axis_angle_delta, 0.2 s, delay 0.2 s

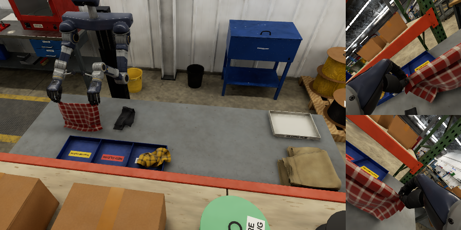R 647 -96 222, 33 0 -94, 94 -1 33, 0, tips 16 46 122, 22 54 126, 4 53 124, -13 48 122, -27 50 109. L 647 141 222, 33 0 -94, -94 1 -33, 0, tips 21 -45 122, 20 -57 126, 5 -52 123, -13 -49 122, -27 -51 109. Base. Camera 1684 790 1183, -71 -9 -70, -11 99 -2

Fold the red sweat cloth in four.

right position: -3.7 0.0 -3.7; rotation: 0.02 1.00 0.02 1.4; thumb: 0.5 3.2 -2.0; index: -0.3 -2.3 -1.1; middle: 0.1 -1.0 -0.5; ring: 0.0 0.0 0.0; little: 0.0 0.0 0.0
left position: -3.5 0.0 -3.6; rotation: 0.14 0.99 0.03 1.5; thumb: 0.1 -3.3 -2.1; index: 0.0 2.5 -1.2; middle: 0.0 0.8 -0.4; ring: 0.0 0.0 0.0; little: -0.1 -0.1 0.0
base: 0.0 0.0 0.0
